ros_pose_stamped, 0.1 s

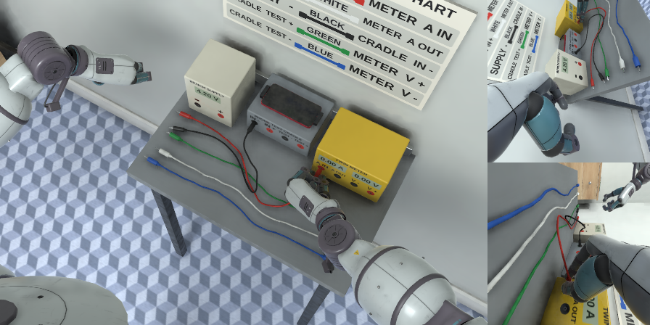R 707 -119 42, 82 3 -56, -1 100 5, 0, tips 22 46 153, 24 71 154, 9 55 80. L 678 395 140, 43 24 -87, -49 87 0, 19, tips 24 -30 133, 26 -85 135, 9 -54 93. Base. Camera 156 -221 1290, 36 20 -91, 49 -87 0
right_pose: {position: {x: 0.7066, y: -0.1195, z: 0.0424}, orientation: {x: 0.007, y: 0.884, z: 0.023, w: 0.466}}
right_gripper: {position: 0.0000}
right_thumb: {thumb_x: 0.0219, thumb_y: 0.0457, thumb_z: 0.1529}
right_index: {index_x: 0.0245, index_y: 0.0710, index_z: 0.1542}
right_middle: {middle_x: 0.0086, middle_y: 0.0551, middle_z: 0.0796}
left_pose: {position: {x: 0.6782, y: 0.3953, z: 0.1403}, orientation: {x: -0.245, y: 0.935, z: 0.066, w: 0.248}}
left_gripper: {position: 0.0191}
left_thumb: {thumb_x: 0.0240, thumb_y: -0.0303, thumb_z: 0.1333}
left_index: {index_x: 0.0256, index_y: -0.0851, index_z: 0.1347}
left_middle: {middle_x: 0.0088, middle_y: -0.0544, middle_z: 0.0930}
base: {forward: 0.0000, left: 0.0000, turn_left: 0.000}

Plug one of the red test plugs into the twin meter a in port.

right_pose: {position: {x: 0.7097, y: -0.1189, z: 0.0432}, orientation: {x: 0.007, y: 0.884, z: 0.023, w: 0.467}}
right_thumb: {thumb_x: 0.0234, thumb_y: 0.0619, thumb_z: 0.1477}
right_index: {index_x: 0.0271, index_y: 0.0562, index_z: 0.1490}
right_middle: {middle_x: 0.0086, middle_y: 0.0551, middle_z: 0.0794}
left_pose: {position: {x: 0.6783, y: 0.3953, z: 0.1400}, orientation: {x: -0.245, y: 0.935, z: 0.066, w: 0.248}}
left_gripper: {position: 0.0193}
left_thumb: {thumb_x: 0.0239, thumb_y: -0.0302, thumb_z: 0.1333}
left_index: {index_x: 0.0256, index_y: -0.0852, index_z: 0.1347}
left_middle: {middle_x: 0.0088, middle_y: -0.0545, middle_z: 0.0931}
base: {forward: 0.0001, left: 0.0000, turn_left: 0.000}
